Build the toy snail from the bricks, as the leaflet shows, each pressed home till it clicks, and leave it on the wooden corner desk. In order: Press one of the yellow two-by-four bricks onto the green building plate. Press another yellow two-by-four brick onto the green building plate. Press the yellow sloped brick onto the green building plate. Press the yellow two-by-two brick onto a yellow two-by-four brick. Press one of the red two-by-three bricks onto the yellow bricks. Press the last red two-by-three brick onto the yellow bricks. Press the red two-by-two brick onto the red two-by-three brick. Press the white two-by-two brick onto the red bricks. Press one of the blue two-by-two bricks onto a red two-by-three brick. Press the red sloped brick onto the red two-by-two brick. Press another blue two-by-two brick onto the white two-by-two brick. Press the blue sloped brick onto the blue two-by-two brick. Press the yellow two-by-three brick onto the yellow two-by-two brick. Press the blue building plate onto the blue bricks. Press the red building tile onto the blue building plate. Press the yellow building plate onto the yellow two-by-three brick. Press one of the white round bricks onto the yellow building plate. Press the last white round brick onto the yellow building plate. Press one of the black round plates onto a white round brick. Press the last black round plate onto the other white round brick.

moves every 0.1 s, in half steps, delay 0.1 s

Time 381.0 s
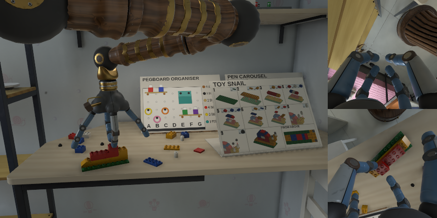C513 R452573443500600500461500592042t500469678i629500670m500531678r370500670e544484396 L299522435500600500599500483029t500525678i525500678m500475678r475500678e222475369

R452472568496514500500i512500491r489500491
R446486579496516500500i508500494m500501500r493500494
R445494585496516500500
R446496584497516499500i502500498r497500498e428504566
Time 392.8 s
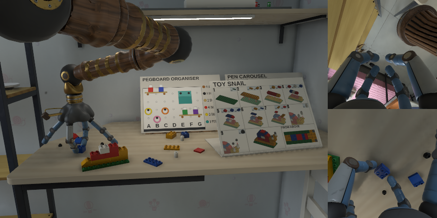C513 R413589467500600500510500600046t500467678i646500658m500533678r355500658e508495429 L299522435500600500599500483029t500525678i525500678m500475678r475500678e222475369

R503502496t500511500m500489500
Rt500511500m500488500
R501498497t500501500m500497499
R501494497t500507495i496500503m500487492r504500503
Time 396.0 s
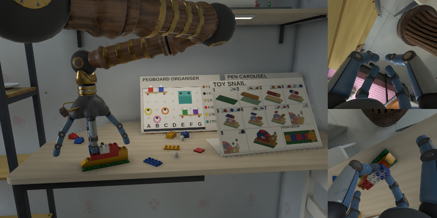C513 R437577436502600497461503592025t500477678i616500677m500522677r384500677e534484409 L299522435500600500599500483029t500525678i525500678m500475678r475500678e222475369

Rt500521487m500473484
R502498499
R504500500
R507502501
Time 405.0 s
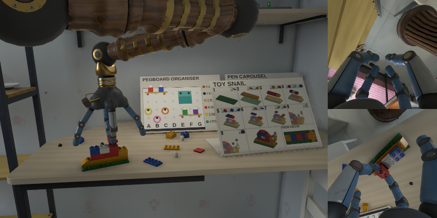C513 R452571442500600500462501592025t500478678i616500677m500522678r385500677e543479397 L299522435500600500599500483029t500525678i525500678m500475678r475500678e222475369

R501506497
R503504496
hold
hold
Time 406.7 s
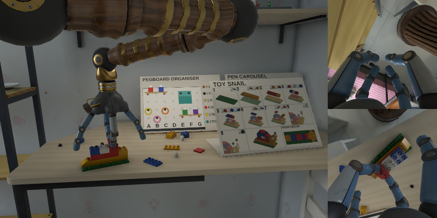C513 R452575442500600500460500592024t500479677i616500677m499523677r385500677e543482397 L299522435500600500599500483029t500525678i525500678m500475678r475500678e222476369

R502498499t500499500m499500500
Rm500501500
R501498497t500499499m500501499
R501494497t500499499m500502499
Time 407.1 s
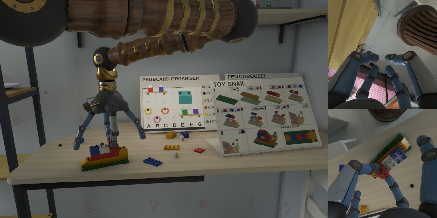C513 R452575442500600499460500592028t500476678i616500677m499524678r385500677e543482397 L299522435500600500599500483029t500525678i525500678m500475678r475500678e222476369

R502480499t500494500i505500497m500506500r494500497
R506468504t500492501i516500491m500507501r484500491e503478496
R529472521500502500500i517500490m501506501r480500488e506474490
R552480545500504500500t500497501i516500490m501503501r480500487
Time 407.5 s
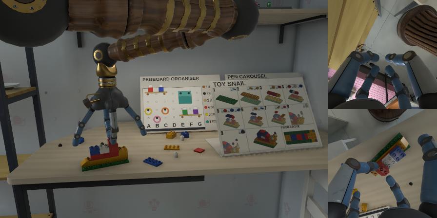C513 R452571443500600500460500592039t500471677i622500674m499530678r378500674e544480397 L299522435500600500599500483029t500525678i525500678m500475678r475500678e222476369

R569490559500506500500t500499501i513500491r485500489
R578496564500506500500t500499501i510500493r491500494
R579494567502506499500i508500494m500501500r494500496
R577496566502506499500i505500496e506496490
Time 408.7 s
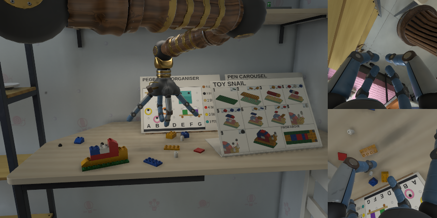C513 R498569484499600499472501596047t500467679i646500658m500533678r356500660e546480394 L300522435500600500599500483029t500525678i525500678m500475678r475500678e222475369

R573518564501506497500e474520533
R570528563503506496500e469524541
R554536549
R535542529504502498500
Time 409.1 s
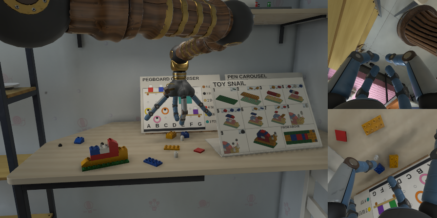C513 R517573501499600499477501597047t500467679i646500658m500533678r356500660e541484401 L300522435500600500599500483029t500525678i525500678m500475678r475500678e222476369

R518538513
R505526504
R499512498501502497500
hold
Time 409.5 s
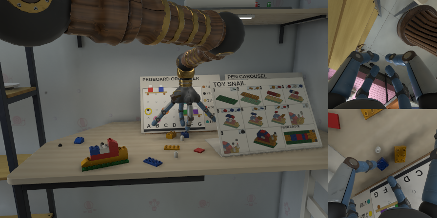C513 R522581506499600500478500598047t500467679i646500658m500533678r356500660e538490404 L300522435500600500599500483029t500525678i525500678m500475678r475500678e222475369

hold
hold
hold
R498520492
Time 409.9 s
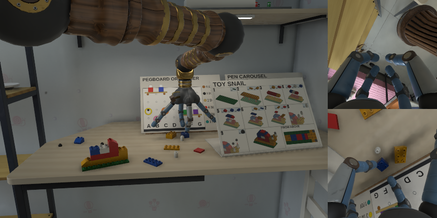C513 R522582506500600500479500598047t500467679i646500658m500533678r356500660e538490404 L299522435500600500599500483029t500525678i525500678m500475678r475500678e222475369

R498540487
R499538489e496520502
R500522496e494510505
R499508498
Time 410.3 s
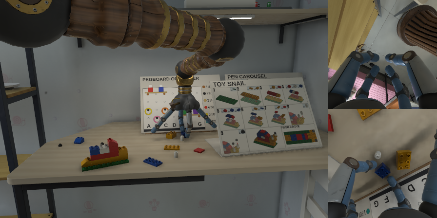C513 R522589504500600500479500598047t500467679i646500658m500533678r356500660e538493404 L300522435500600500599500483029t500525678i525500678m500475678r475500678e222476369

hold
hold
hold
Rt500503500m500498500
R501502497t500509500m500492500
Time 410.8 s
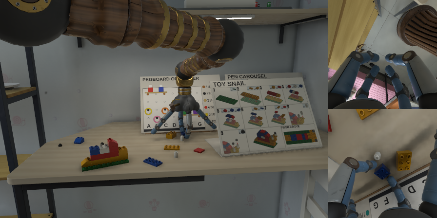C513 R522590504500600500479500598047t500467679i646500658m500533678r356500660e538494404 L299522435500600500599500483029t500525678i525500678m500475678r475500678e222476369

Rt500512500m500489500
R503502496t500512500m500488500
R503498496t500506500m500493500
Rt500504497m500494496r498500498
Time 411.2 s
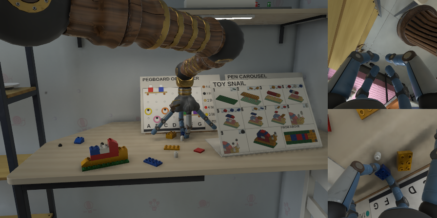C513 R522590504500600500479500598027t500478680i646500658m500525680r356500660e538494404 L299522435500600500599500483029t500525678i525500678m500475678r475500678e222475369

R501494497t500512492i494500505m500481488r502500501
R501484497t500519487i492500506m500472481r506500505
R498466496t500521487i492500506m500471481r508500506
R493452495t500521487i492500506m500470481r506500505
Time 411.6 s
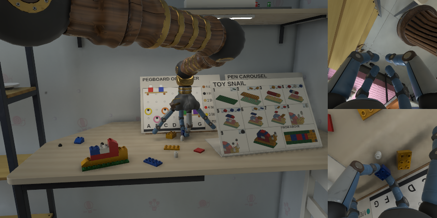C513 R522588504500600500479500598025t500479678i639500663m500523678r363500665e538494403 L300522435500600500599500483029t500525678i525500678m500475678r475500678e222475369

R480438483i492500506r504500503e507464496
R464430469500498500500t500521487i492500505r502500501e516456483
R447436453500496500500i492500505m499470481e519460477
R436450441498494501500i492500505e519468472
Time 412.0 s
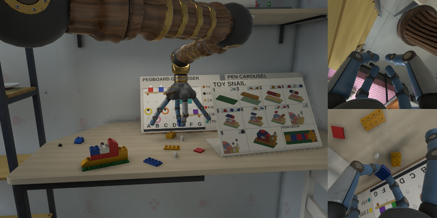C513 R516574499501600501478500598025t500479678i630500669m500523678r370500670e541485400 L300522435500600500599500483029t500525678i525500678m500475678r475500678e222476369

R429462435499494503500i492500505r504500503e517474476
R423474434499496503500i491500504m500470481r506500503e511480483
R423480434496496502500i493500503r504500502
R423484434496494502500i494500502r499500499
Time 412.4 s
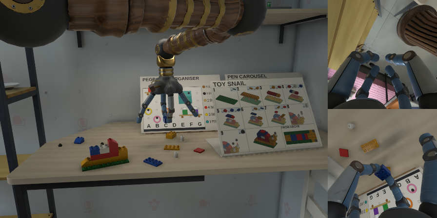C513 R500567485501600501474499597025t500479678i619500675m500523678r375500674e546478393 L300522435500600500599500483029t500525678i525500678m500475678r475500678e222476369

R421488435499494503500
R420488436499494503500e498488501
R420490436498494501500
R421494433498494501500
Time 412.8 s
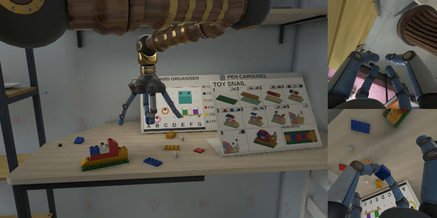C513 R482564471501600501470499595025t500479678i615500676m500523678r376500674e547475391 L300522435500600500599500483029t500525678i525500678m500475678r475500678e222476369

R422496432
R422498432497496504500e489498517
R421500430496494502500e485496523
R421502428498494501500e482502527
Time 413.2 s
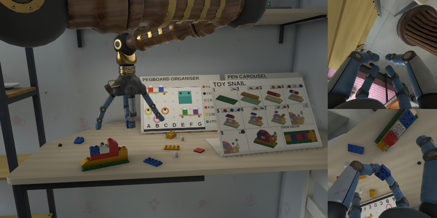C513 R464563457500600500467500594025t500479678i615500676m500523678r376500674e546474393 L299521435500600500599500483029t500525678i525500678m500475678r475500678e222476369

R421506430499494503500e481508528
R428510434499494503500
R441520447498496501500
R459528465
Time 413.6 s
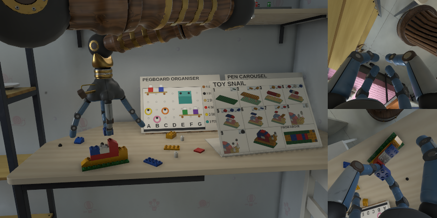C513 R447565442500600500463500593025t500479678i615500676m500523678r376500674e542474399 L299522435500600500599500483029t500525678i525500678m500475678r475500678e222476369

R481528481498498501500
R496522493
R501512497
R501502497501500502500
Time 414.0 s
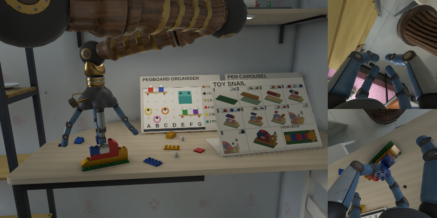C513 R443571439500600499462501592025t500479678i615500676m500523678r376500674e539479403 L299522435500600500599500483029t500525678i525500678m500475678r475500678e222476369

hold
hold
R507504501
R512510501
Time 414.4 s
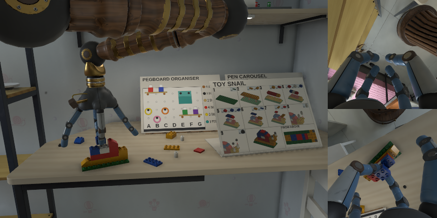C513 R443571439500600500462500592025t500479678i615500676m500523678r376500674e539479403 L299522435500600500599500483029t500525678i525500678m500475678r475500678e222476369

R511508499
R506504499
R504502498
hold
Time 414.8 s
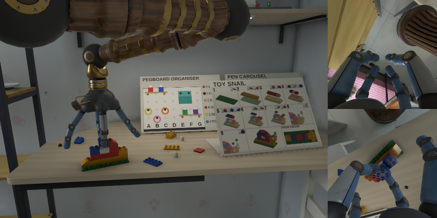C513 R445573439500600500462500592025t500479678i615500676m500523678r376500674e540480402 L299522435500600500599500483029t500525678i525500678m500475678r475500678e222476369

hold
R503500496500498500500
R505502497
R504504498
R501506497
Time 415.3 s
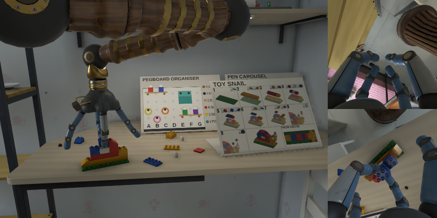C513 R445573439500600500461500592025t500479678i615500676m500523678r376500674e540481402 L299522435500600500599500483029t500525678i525500678m500475678r475500678e222476369

R501510497
R502514499
R504516498
R504514498
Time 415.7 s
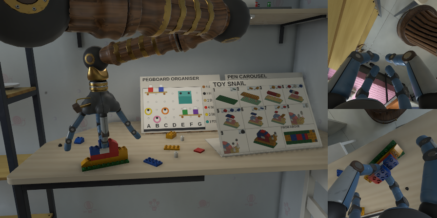C513 R445575439500600500461500592024t500479678i615500676m500523678r376500674e540482402 L299522435500600500599500483029t500525678i525500678m500475678r475500678e222476369

hold
hold
R504506498t500516491m500476487r496500497
R503502496t500505497m500491496r498500499
R503500496t500499500m499500500r499500500
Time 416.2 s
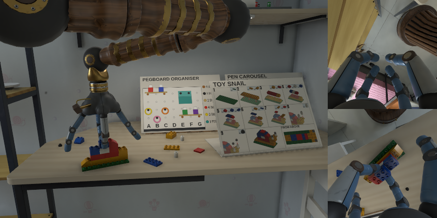C513 R445575439500600500461500592025t500479677i615500676m500524677r376500674e540482401 L299522435500600500599500483029t500525678i525500678m500475678r475500678e222476369

Rt500499500m500501500
R503498496t500499500m500501500
R504494498t500498500m500501500r501500500
R502480499t500492500i510500495m500505500r493500495
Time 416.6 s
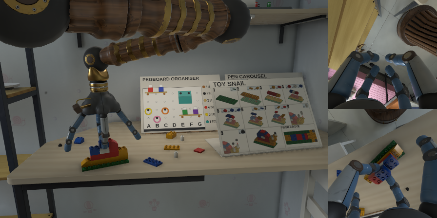C513 R446575439500600500461500592029t500477678i615500676m500526678r376500674e540482401 L299522435500600500599500483029t500525678i525500678m500475678r475500678e222476369

R498466501500498500500t500490500i516500492m500508500r485500490
R486458516500490500500t500493501i522500488m500506501r484500489e486472516
R472458537500482500500t500497501r487500490e469470536
R454470555500474500500i513500490
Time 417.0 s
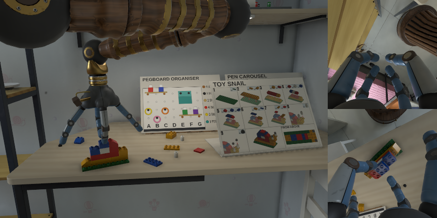C513 R445570440500600500459500591043t500469678i627500671m500532678r366500668e539478403 L299522435500600500599500483029t500525678i525500678m500475678r475500678e222476369

R445484569500468500500i508500493
R444496571500464500500r495500496
R445496573503464501500
R445500573503464501500r495500496e433508554
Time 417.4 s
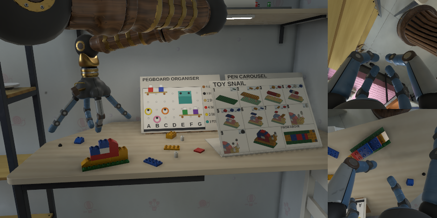C513 R433564456500600499438501578047t500467679i644500659m500534679r359500662e527477415 L299522435500600500599500483029t500525678i525500678m500475678r475500678e222475369

R445502573503464501500i501500499r497500497e432502551
R444502574503464501500
R444504576503466501500r498500498
R448512574503466501500r496500496
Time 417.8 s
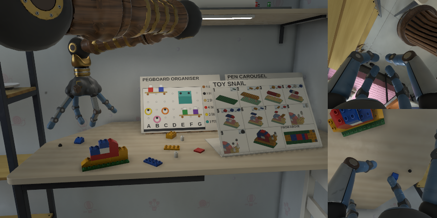C513 R420565473500600499418501557047t500467679i646500658m500534679r357500660e512478427 L299522435500600500599500483029t500525678i525500678m500475678r475500678e222476369

R452520569503466501500e430520538
R454532564503468501500e426520536
R457546556504472500500
R470554538504480500500
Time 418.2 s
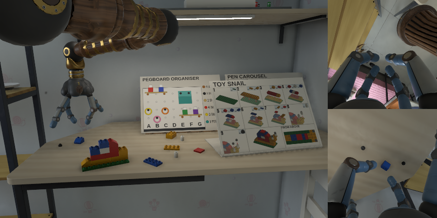C513 R408569489500600498406501534047t500467679i646500657m500534679r357500660e496482435 L299522435500600500599500483029t500525678i525500678m500475678r475500678e222475369

R488552520503490501500
R498542505503496501500
R502526499
R501510497
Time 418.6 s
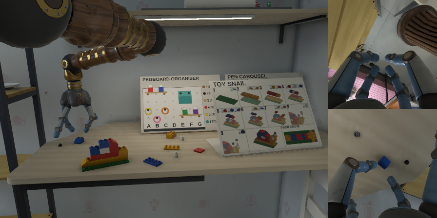C513 R404580495500600498403501524047t500467679i646500657m500534679r357500660e489490438 L299522435500600500599500483029t500525678i525500678m500475678r475500678e222475369

R501502497
hold
hold
R502520490e494506501
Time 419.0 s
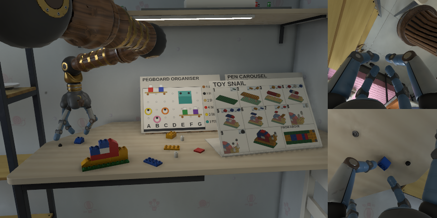C513 R404582495500600500403500524047t500467679i646500657m500534679r357500660e489491438 L299522435500600500599500483029t500525678i525500678m500475678r475500678e222476369

R503540483500502500500
R503538487
R502522495
R503508496
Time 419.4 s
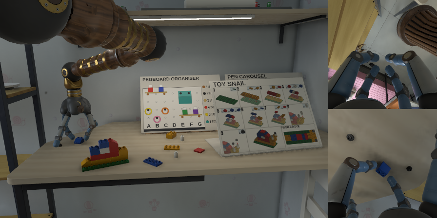C513 R404589493500600499403500525047t500467679i646500657m500534679r357500660e489494437 L299522435500600500599500483029t500525678i525500678m500475678r475500678e222475369

R503502496
hold
hold
Rt500506500m500494500r497500497
R501500497t500511500m500488500
